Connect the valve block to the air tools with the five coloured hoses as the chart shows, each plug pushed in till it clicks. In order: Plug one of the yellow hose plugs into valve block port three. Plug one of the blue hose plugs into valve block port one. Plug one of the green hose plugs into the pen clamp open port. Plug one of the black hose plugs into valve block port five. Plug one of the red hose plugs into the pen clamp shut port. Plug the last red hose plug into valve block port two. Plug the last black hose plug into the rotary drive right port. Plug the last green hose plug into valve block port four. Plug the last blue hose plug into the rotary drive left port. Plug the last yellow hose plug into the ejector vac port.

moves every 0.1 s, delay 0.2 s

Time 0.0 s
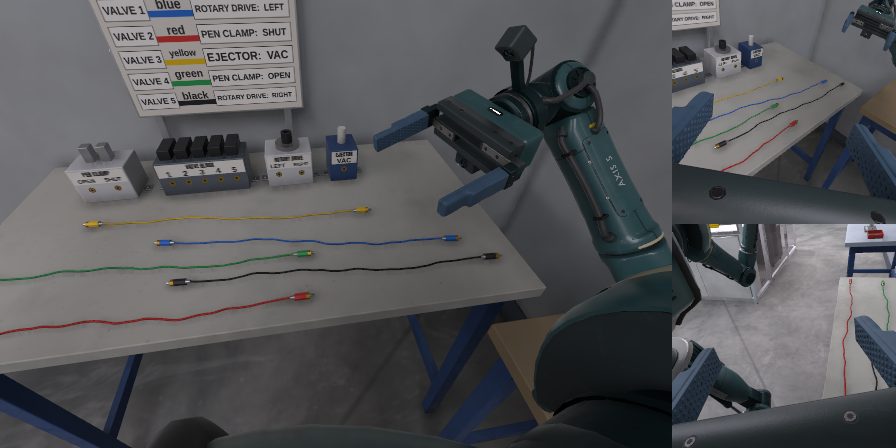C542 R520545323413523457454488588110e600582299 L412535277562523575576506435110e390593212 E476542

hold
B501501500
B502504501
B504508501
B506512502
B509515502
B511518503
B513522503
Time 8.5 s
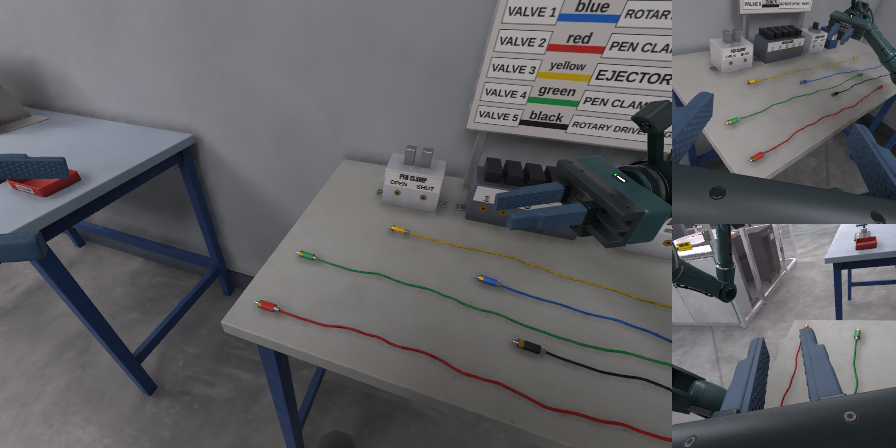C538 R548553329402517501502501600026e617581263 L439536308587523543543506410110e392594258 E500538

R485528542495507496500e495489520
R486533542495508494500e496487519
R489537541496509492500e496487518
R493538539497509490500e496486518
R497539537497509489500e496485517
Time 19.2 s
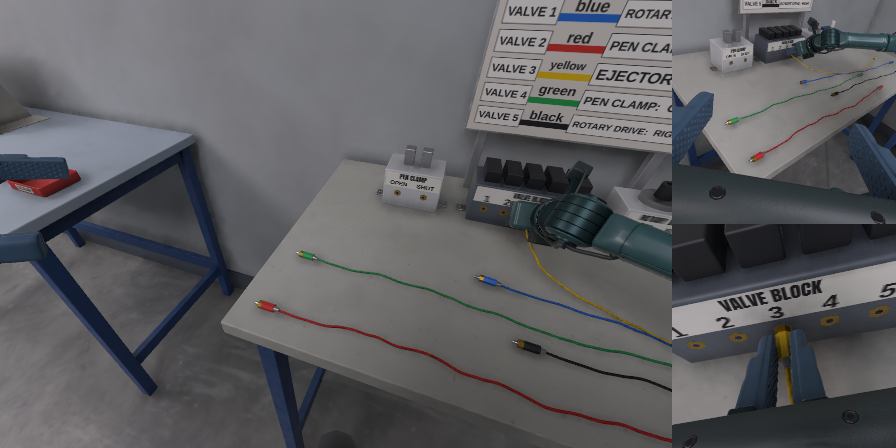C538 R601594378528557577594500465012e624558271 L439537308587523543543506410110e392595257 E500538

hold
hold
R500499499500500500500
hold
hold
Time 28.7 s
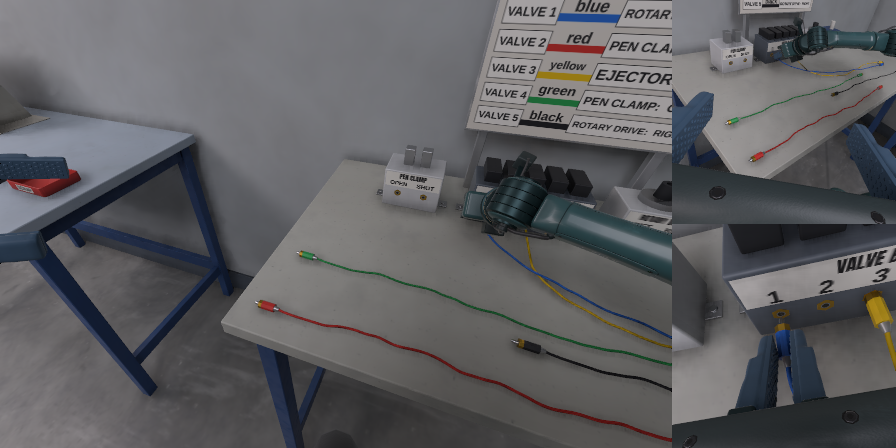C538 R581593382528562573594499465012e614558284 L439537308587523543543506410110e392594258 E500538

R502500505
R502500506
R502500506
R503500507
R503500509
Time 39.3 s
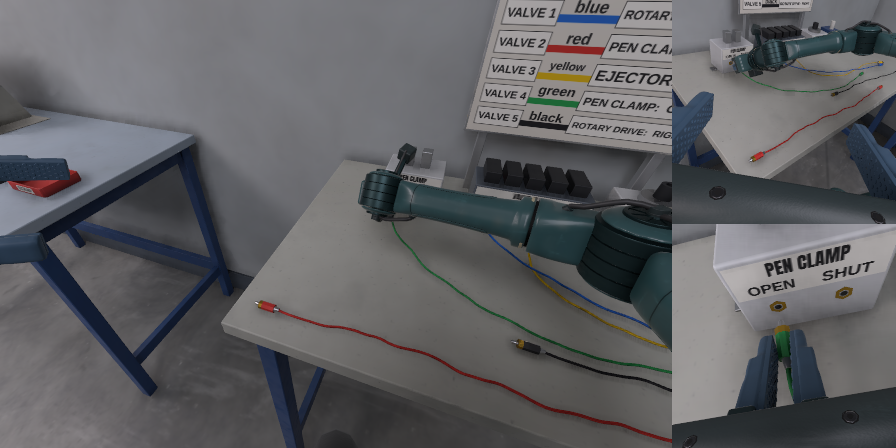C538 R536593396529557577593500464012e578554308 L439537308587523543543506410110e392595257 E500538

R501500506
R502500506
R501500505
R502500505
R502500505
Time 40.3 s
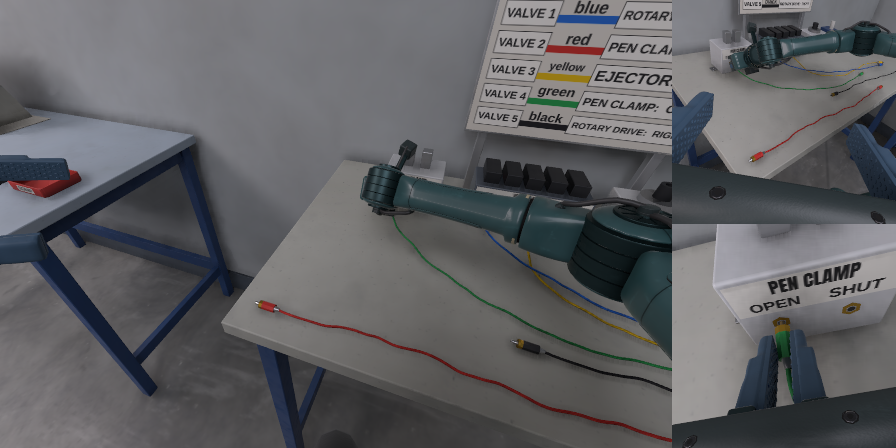C538 R538594401529557576593500464012e576554308 L439537308587523543543506410110e392595258 E500538

R505500511
R504500509
R501501501501500500500
hold
hold
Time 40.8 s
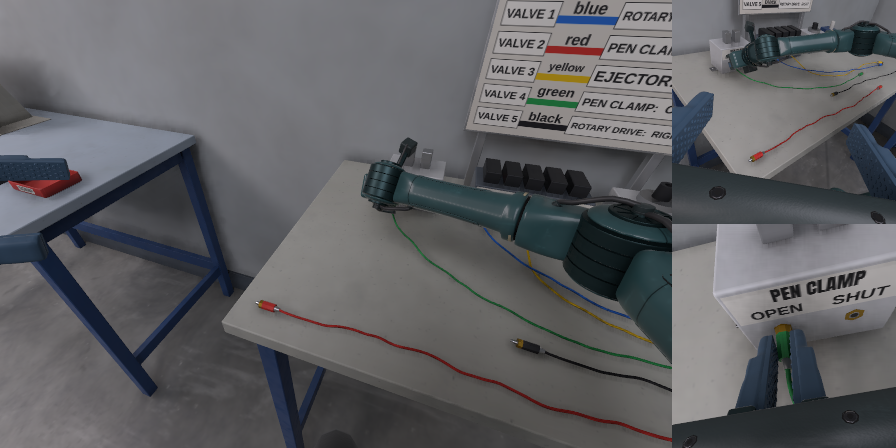C538 R538594403529558576593500464012e575554309 L439537308587523543543506410110e392595258 E500538

hold
hold
hold
R500500499501500500500
R500500498e501496501
Re502495500
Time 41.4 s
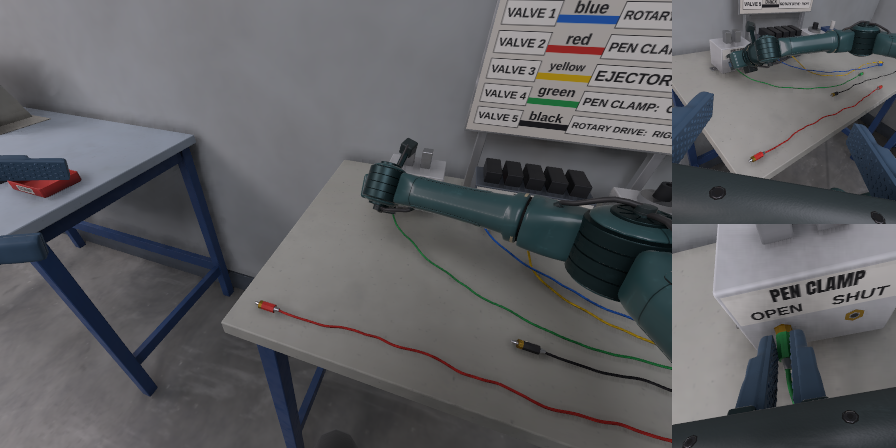C538 R538594402529557577593500465012e576554308 L439537308587523543543506410110e392595257 E500538

hold
hold
hold
R500500500500500500500
hold
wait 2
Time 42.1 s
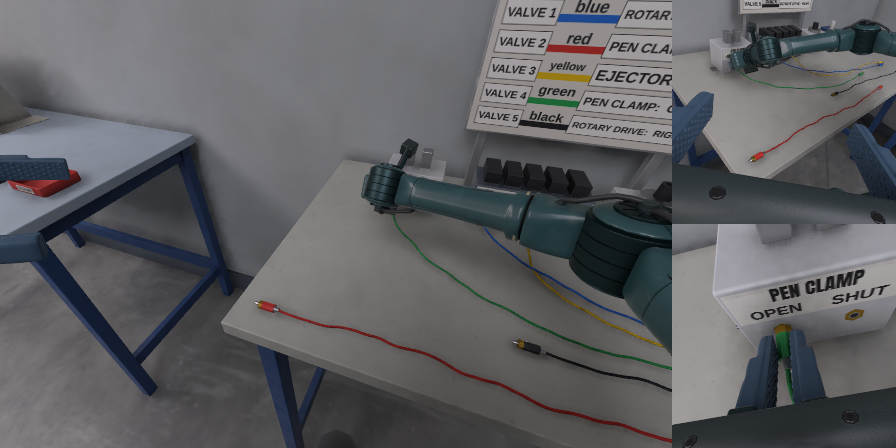C538 R538594402529557577594501465012e576553308 L439537308587523543543506410110e392595257 E500538

R500500500500500500515
hold
hold
hold
R499497495500499500500
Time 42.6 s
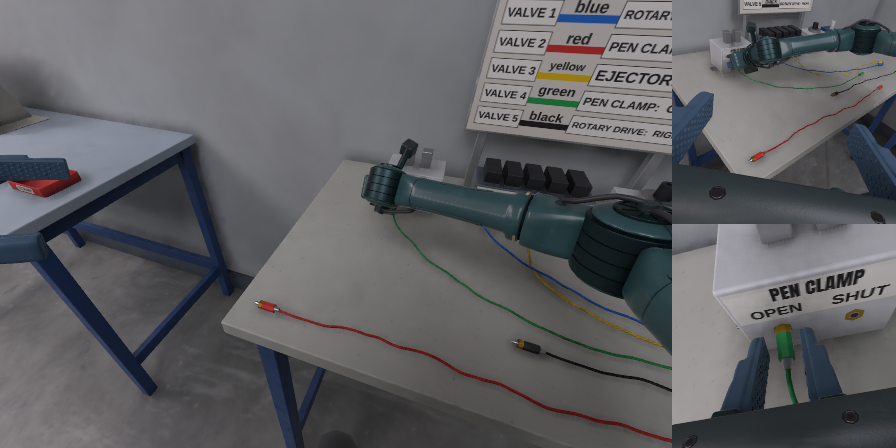C538 R538594402529557577594501465027e576553308 L439537308587523543543506410110e392595257 E500538

R495490485499496500500
R494484474499493499500
R498482462499490499500
R504486460498488500500
R507492469495486500500
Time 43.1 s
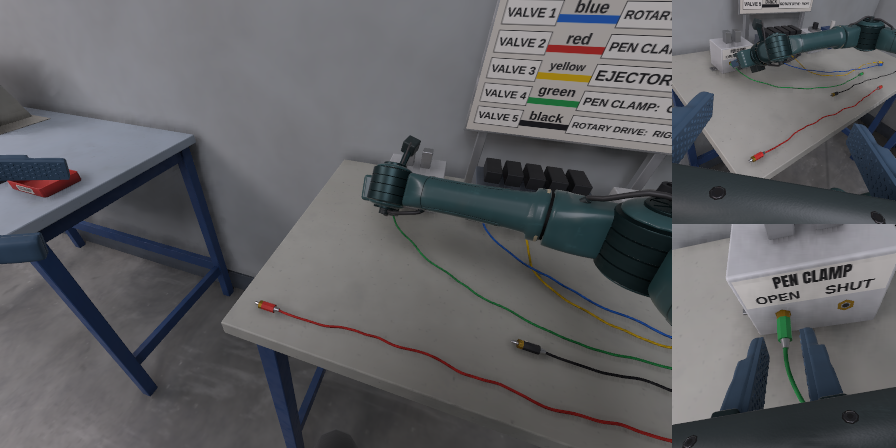C538 R536588392522557579597499474027e586550306 L439537308587523543543506410110e392595257 E500538

R508499478493484499500
R510501479492484499500
R514502476492484499500
R517502471492484499500
R520502468492484499500e535489471
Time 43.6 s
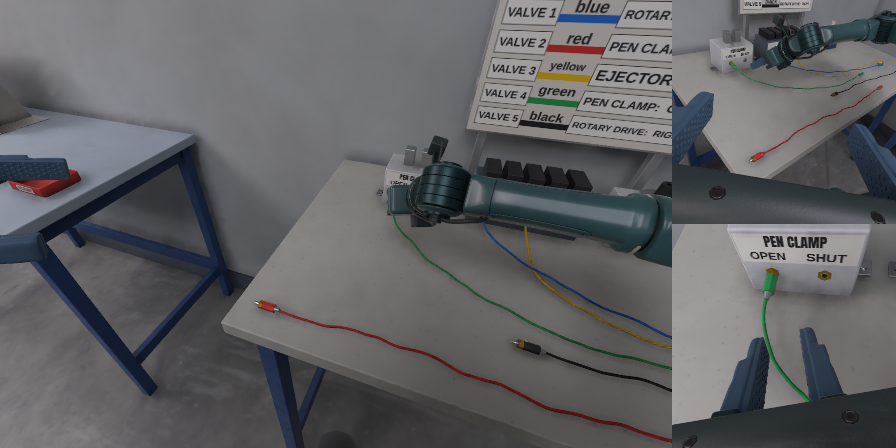C538 R541587377501566575600497502027e604547296 L439537308587523543543506410110e392595257 E500538

R521502467491484499500
R521503467491484499500
R521504467492484499500
R522503467492484499500
R522503467492484499500
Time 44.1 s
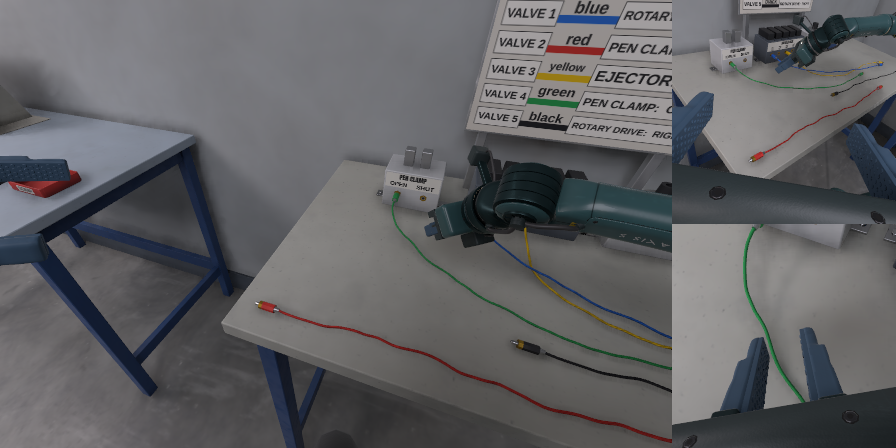C538 R552588359481576562595497532027e621543279 L439537308587523543543506410110e392595257 E500538

R522503467494484500500
R521502467499484503500
R522502467502483504500
R522502467504483505500
R522503467504483505500
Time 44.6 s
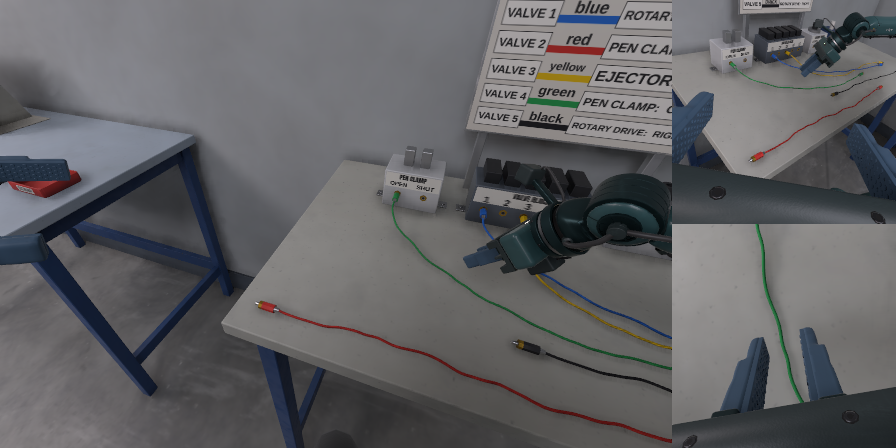C538 R563590341463579549581502559027e632542257 L439537308587523543543506410110e392595257 E500538

R522503467504484505500
R522502467504484505500
R522502466504483505500
R522503466504483505500
R521503466504483505500e499500469
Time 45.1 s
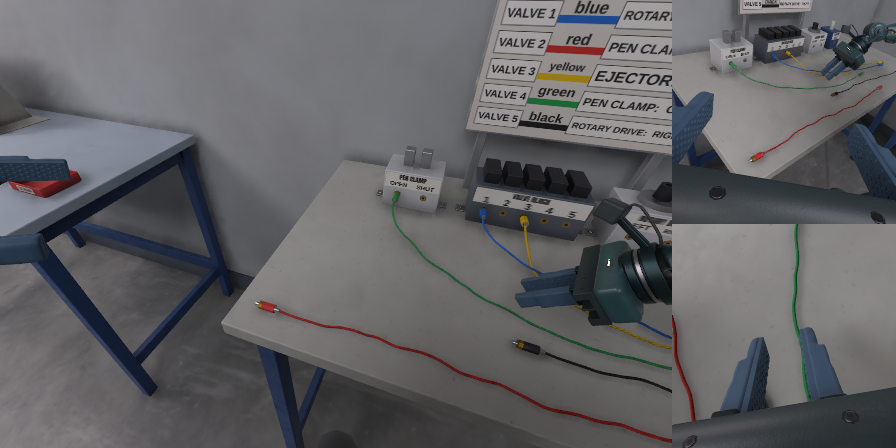C538 R576591321440570539556503583027e635541233 L439537308587523543543506410110e392595257 E500538

R519502469504484505500e499502475
R516501475503487504500e499501482
R511500483502491502500e499499490
R505501491501495501500e500500496
Re500501500
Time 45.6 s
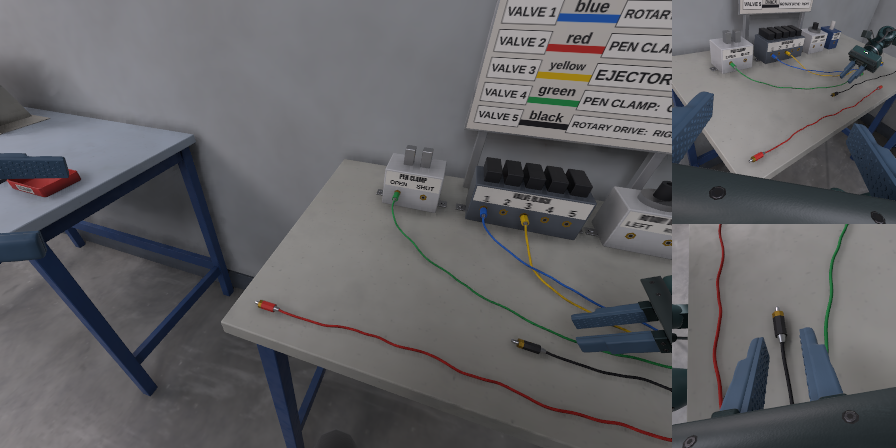C538 R584592308428564528537500593027e634540221 L439537308587523543543506410110e392595257 E500538

hold
hold
R492506503500501500500
R484513507500502500500
R479517508500503500500
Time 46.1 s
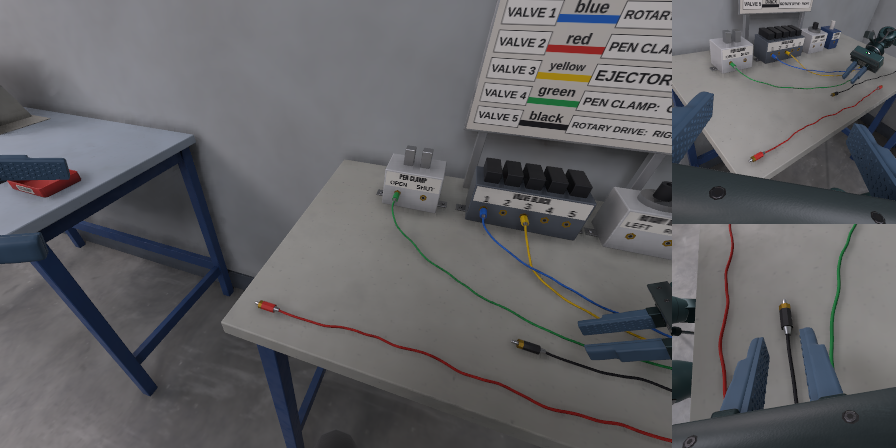C538 R583593308428563528536500593027e634540221 L439537308587523543543506410110e392595257 E500538

R480518508500504500500
R483517506
R489513505
R494507502
hold
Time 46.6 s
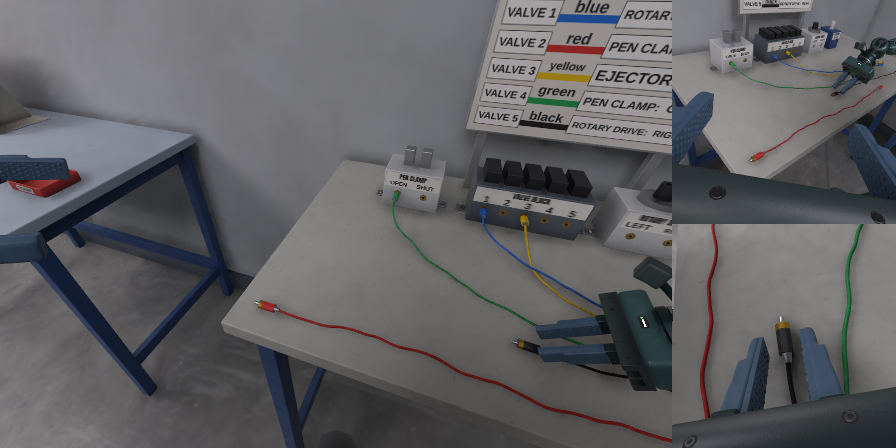C538 R574601312429563531540501592027e635541229 L439537308587523543543506410110e392595257 E500538

R500500500
R501500500500500500473
hold
R500501500
hold
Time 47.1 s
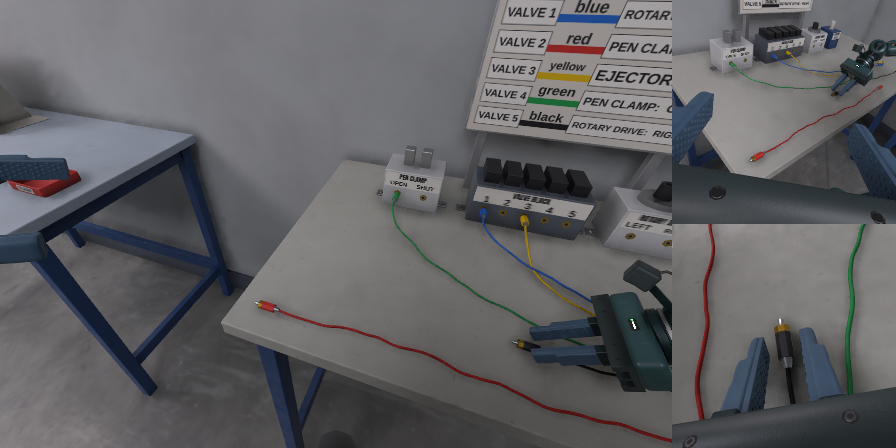C538 R573602312429563531540501592017e635541229 L439537308587523543543506410110e392595257 E500538

hold
hold
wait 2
R502485503500505500500
R505471508500511500500
R510470515501515499500
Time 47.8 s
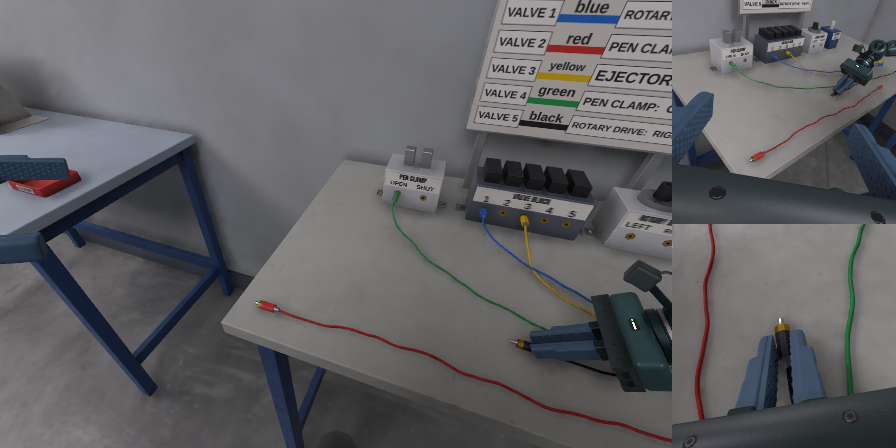C538 R574600313430563533542501591012e635541228 L439537308587523543543506410110e392595257 E500538

R515479520500517500500
R514488519500518500500
R511495515501519500500
R513498517501519500500
R519499522500519500500
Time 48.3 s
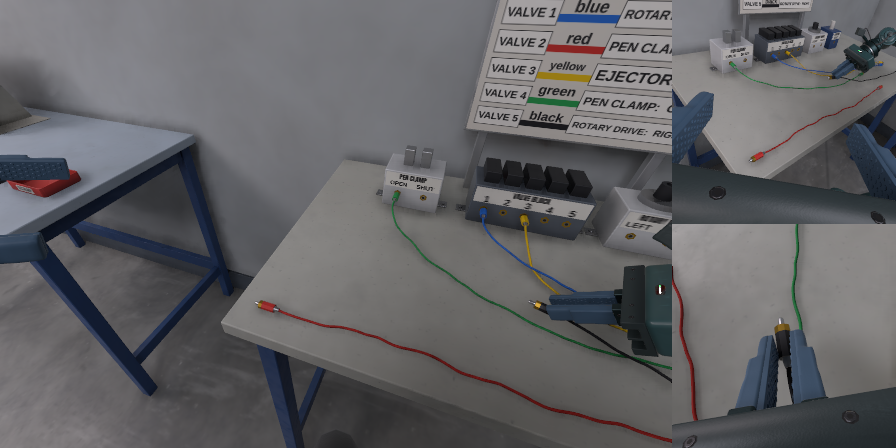C538 R580590321444563553569500573012e634539223 L439537308587523543543506410110e392595257 E500538

R521499525500519500500
R521499525500519500500
R522498525500518500500
R522499525500518500500
R522500524500519500500
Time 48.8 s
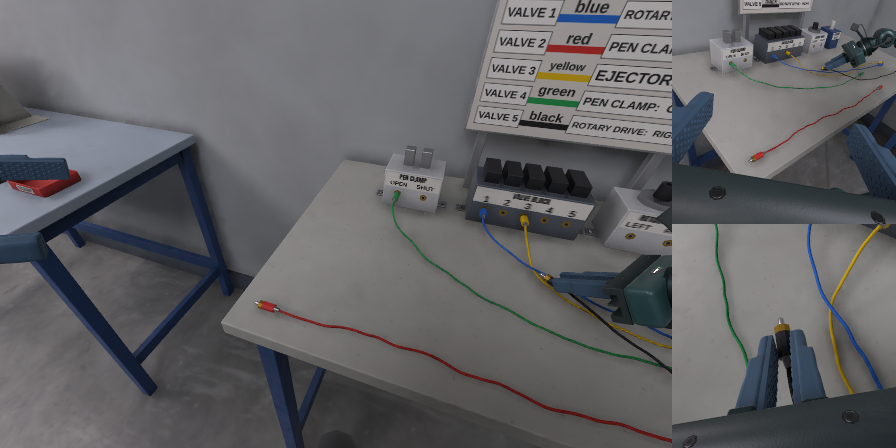C538 R591589334465563569589500545012e635539227 L439537308587523543543506410110e392595257 E500538

R522499524500520500500
R522499524500519500500
R522499524500519500500
R521499522500519499500
R519499519500519499500
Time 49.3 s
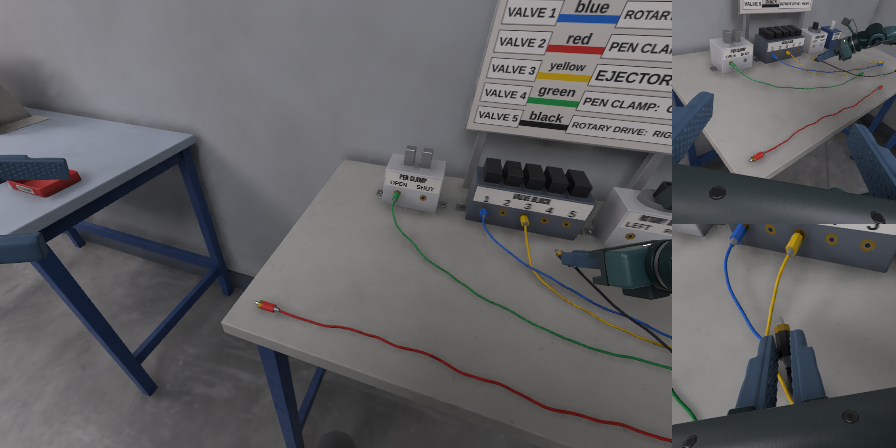C538 R603589347491563577599500512012e635541236 L439537308587523543543506410110e392595257 E500538

R516500515500519500500
R514501514501519500500
R517505521501517500500e496503527
R520509530500514500500
R517510529500511499500
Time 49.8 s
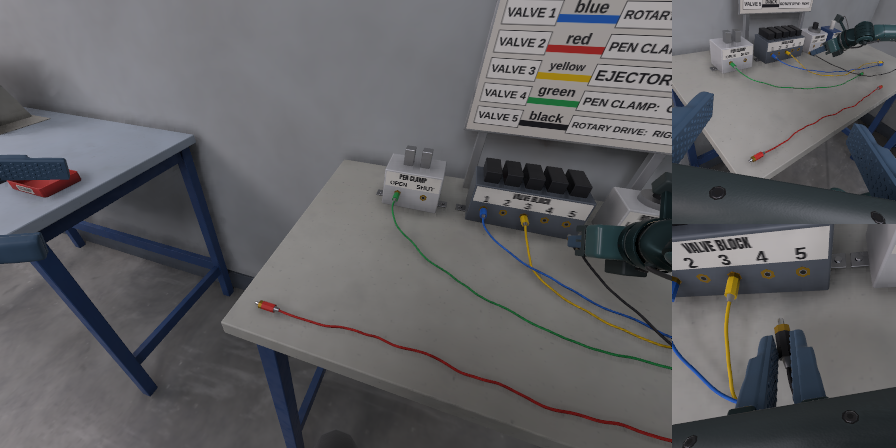C538 R613590357517563576597500478012e634544248 L439537308587523543543506410110e392595257 E500538

R511511520500509499500
R505507510500505500500
hold
R500500500
hold
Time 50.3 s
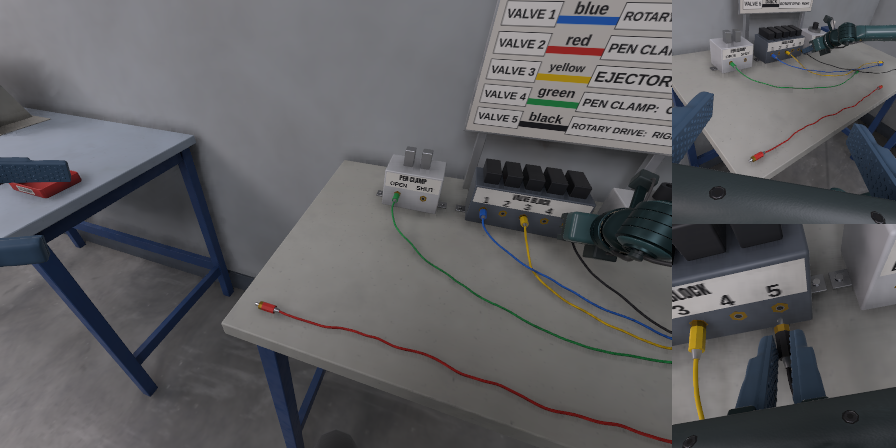C538 R618594366527563573594500465012e631546258 L439538308587523543543506410110e393595257 E500538

hold
hold
R501501501
R503503502
R503503503
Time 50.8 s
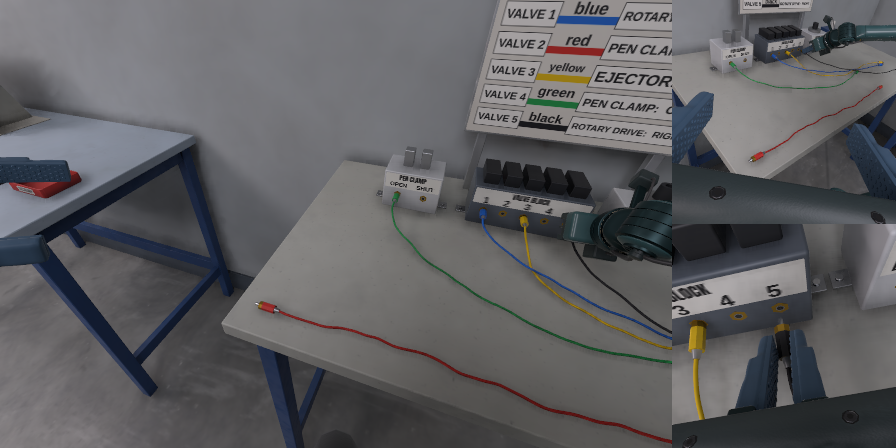C538 R618594366527563573594500465012e631546258 L439537308587523543543506410110e393595257 E500538

R502502504
R501500505
R502500506
R502500506
R501500505
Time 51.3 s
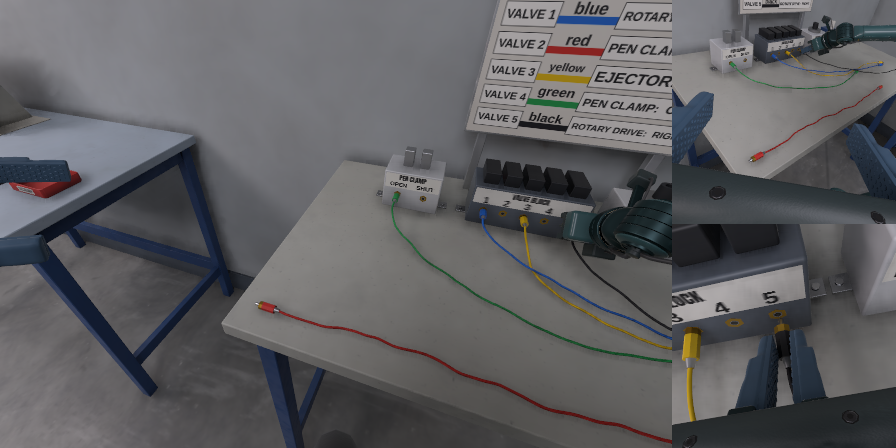C538 R619595368527563573594500465012e631547259 L439537308587523543543506410110e393595257 E500538

R502500506
R503500507
R504500507
R504499508
R505499510
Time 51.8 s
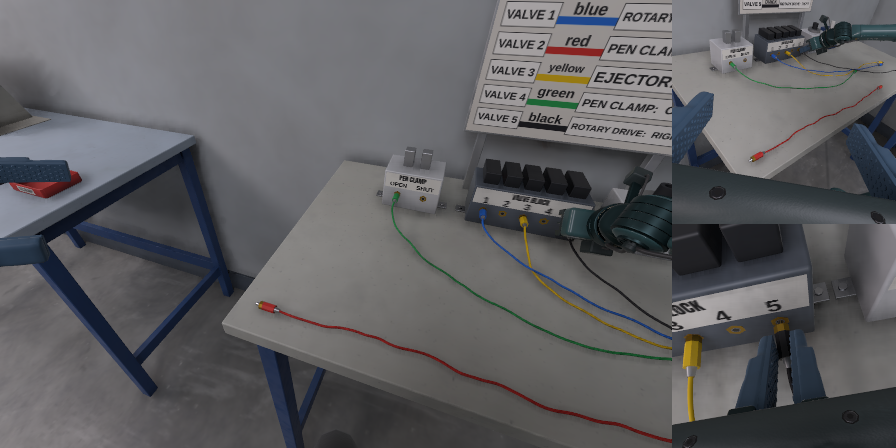C538 R620595370527564572594500466012e630547261 L439537308587523543543506410110e393595257 E500538

R505499511
R505499509502501499500
R505499508
hold
R500501501500500500500
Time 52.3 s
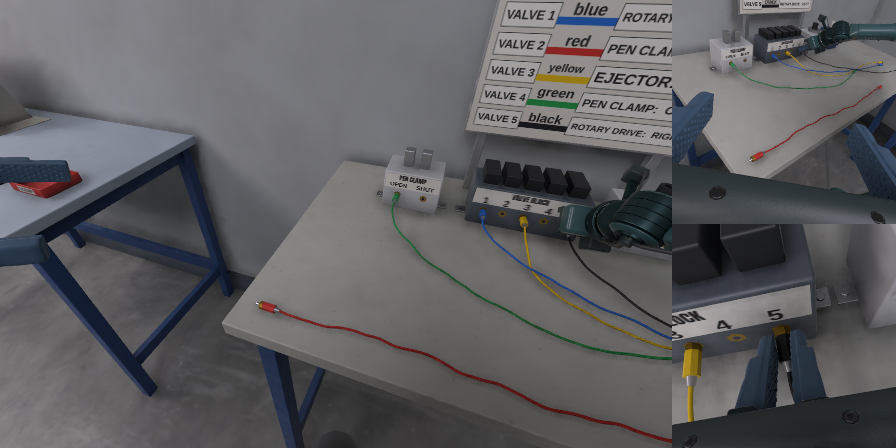C538 R620595372527564572594500465012e630547263 L439537308587523543543506410110e393595257 E500538

R501500500501500500500
hold
hold
hold
hold
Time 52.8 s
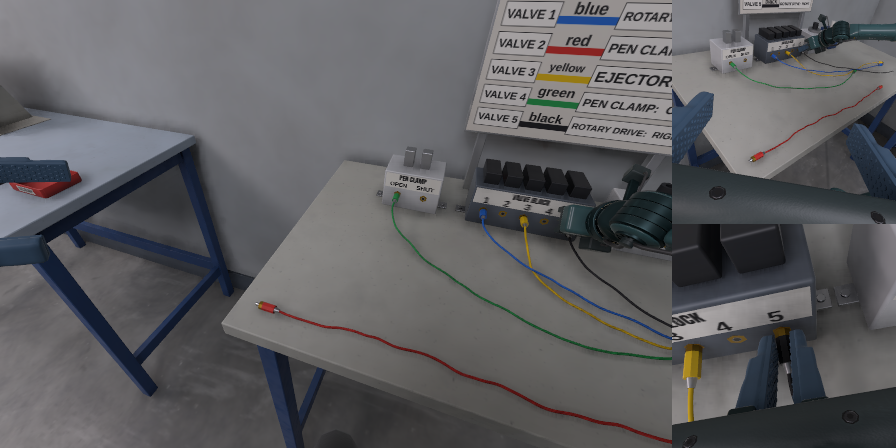C538 R620595372527564572594500465012e630547262 L439537308587523543543506410110e393595257 E500538

R501500499501500499500
R501500498
hold
hold
hold
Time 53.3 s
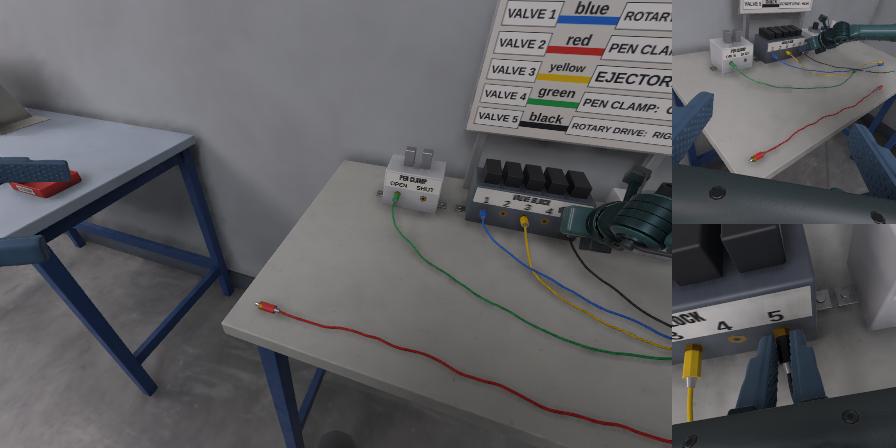C538 R620595371527563573594500466012e630547261 L439537308587523543543506410110e393595257 E500538

hold
hold
hold
hold
hold
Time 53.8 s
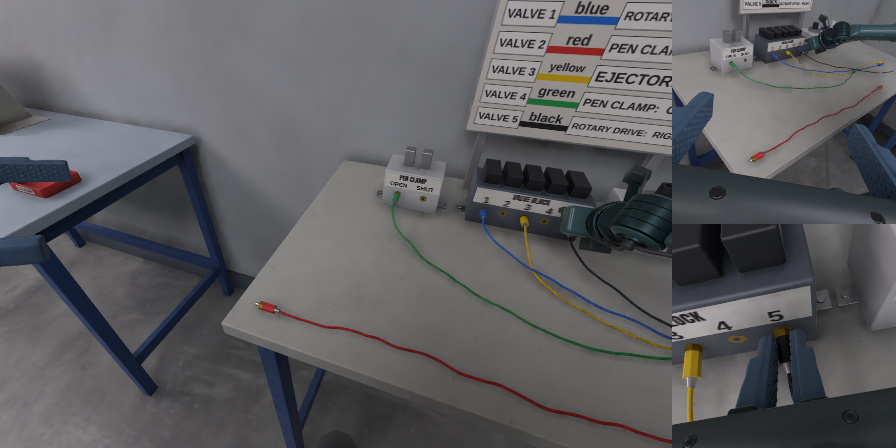C538 R620595371527563573594500466012e630547261 L439537308587523543543506410110e393595257 E500538

hold
hold
hold
hold
hold
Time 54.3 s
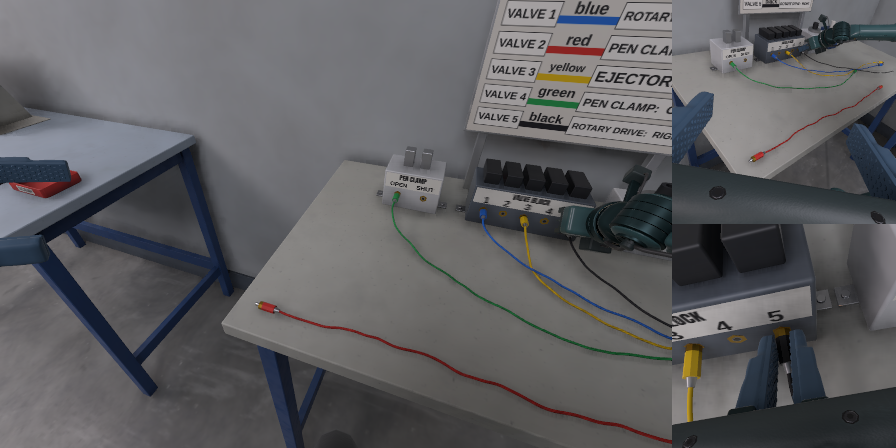C538 R620595372527563573594500466012e630547261 L439538308587523543543506410110e393595257 E500538

hold
hold
hold
hold
R500500500500500500500
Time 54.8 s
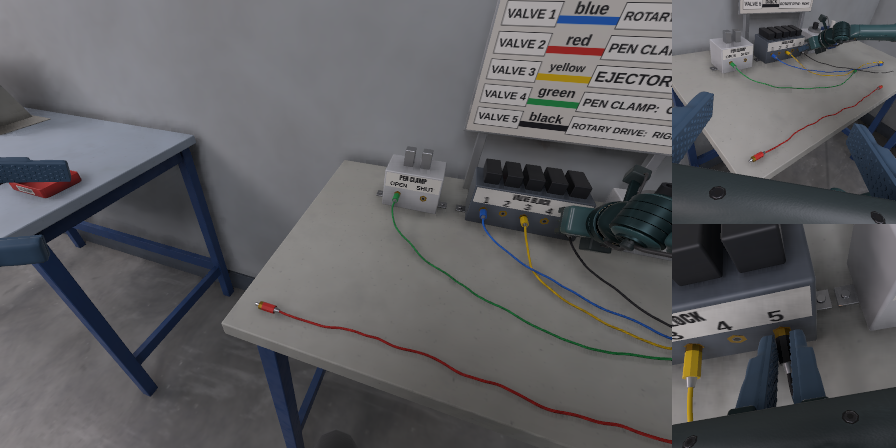C538 R620595372527563573594500466012e630547261 L439538308587523543543506410110e393595257 E500538

hold
hold
hold
hold
R500500500500500500515
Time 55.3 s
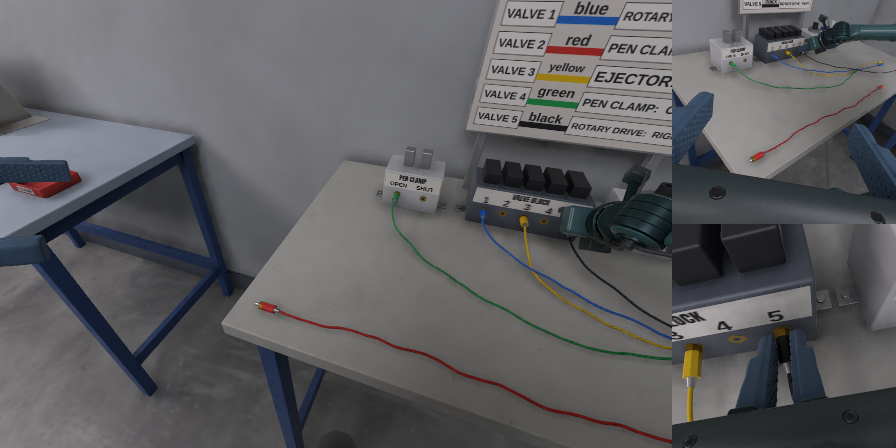C538 R620595372527563573594500466012e630547262 L439537308587523543543506410110e393595257 E500538

hold
hold
hold
R498496495500499500500
R494488485500497500500
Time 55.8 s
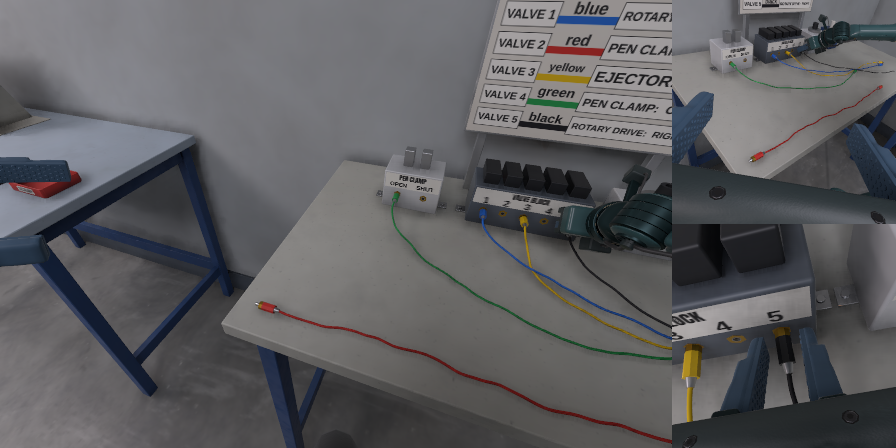C538 R620595372527563573594500466027e630547262 L439537308587523543543506410110e393595257 E500538

R485482476500494500500
R473481472500491500500
R467484475500489500500
R469491483500487500500
R470498489500485501500
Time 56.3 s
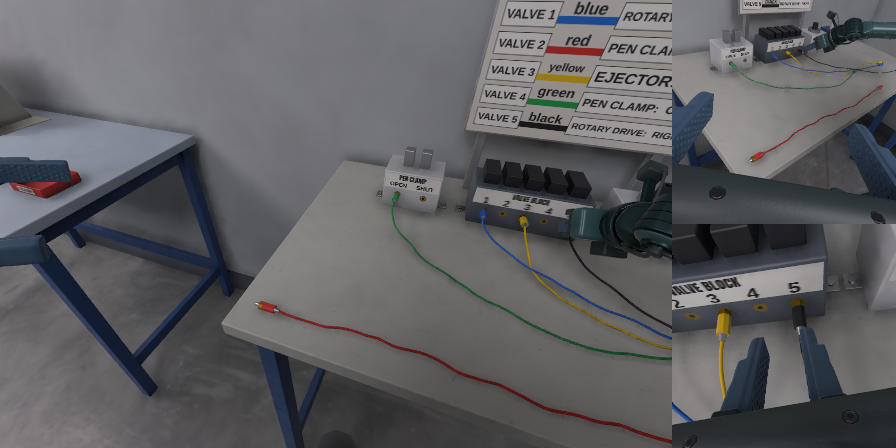C538 R610587360518562576597500478027e633544252 L439537308587523543543506410110e393595257 E500538

R464501491500483501500
R457502490500483501500
R451503488501483501500
R447504487501483501500
R446503486500483500500
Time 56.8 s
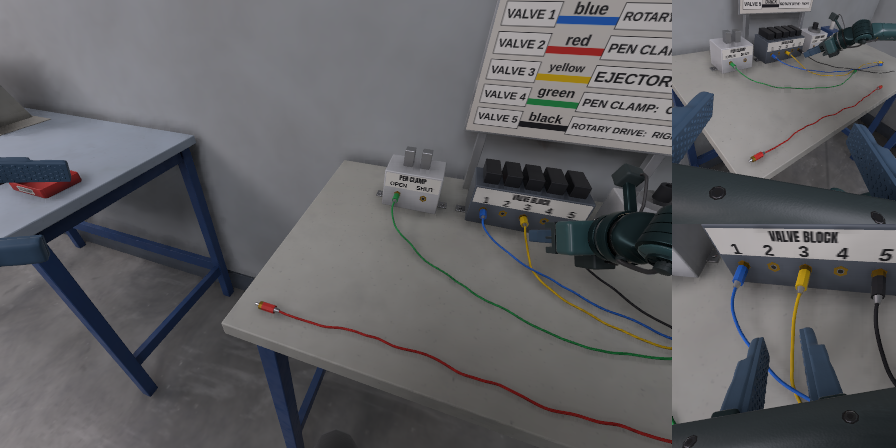C538 R589587355494562578600500507027e634544250 L439537308587523543543506410110e393595257 E500538

R446503486500483500500e496501515
R447503485500484501500
R446502485501484501500
R446503485500484501500
R447503486500483501500
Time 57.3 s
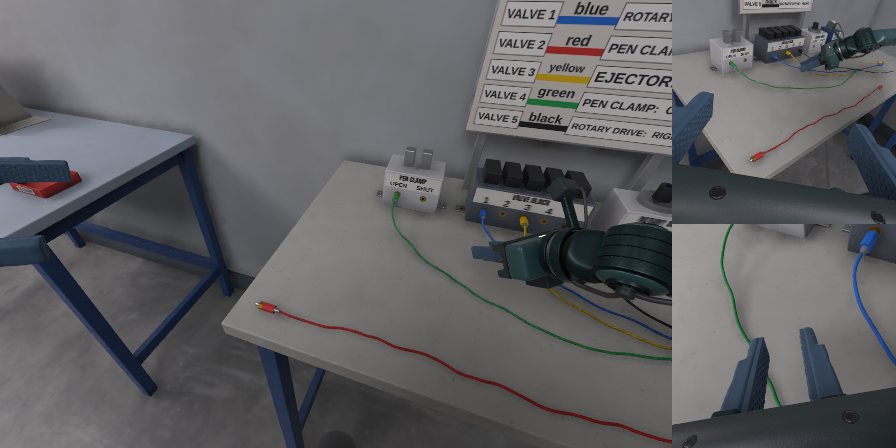C538 R560589347470561573593500537027e631546257 L439538308587523543543506410110e393595257 E500538

R447503485500483501500
R447503484501484501500e487505527
R447503484501484501500
R448502485500483500500
R448503484500483500500
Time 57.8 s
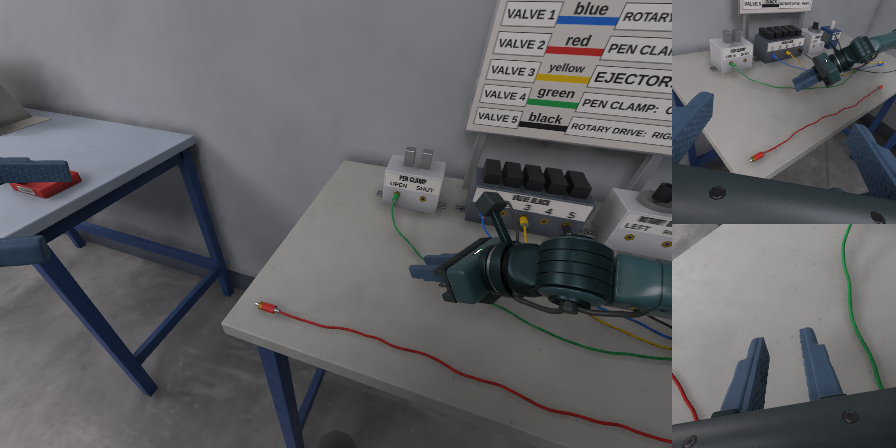C538 R528591339447560560575501566027e625550271 L439538308587523543543506410110e393595257 E500538

R448503484500484501500e475505532
R448503484500484501500e475504531
R448502484501483501500e470503531
R449503484501483501500e467502530
R454503485500485501500
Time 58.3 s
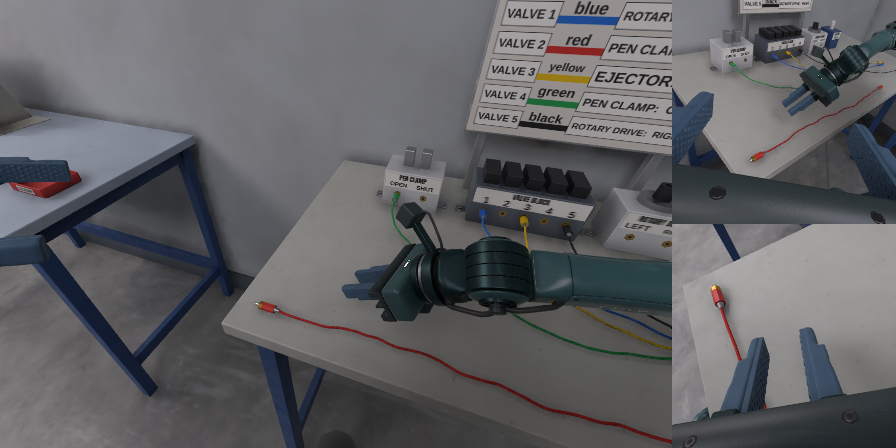C538 R500592331431560541551500586027e612553288 L439537308587523543543506410110e393595257 E500538

R464502488500489500500
R476501492501493500500
R489500496
hold
hold
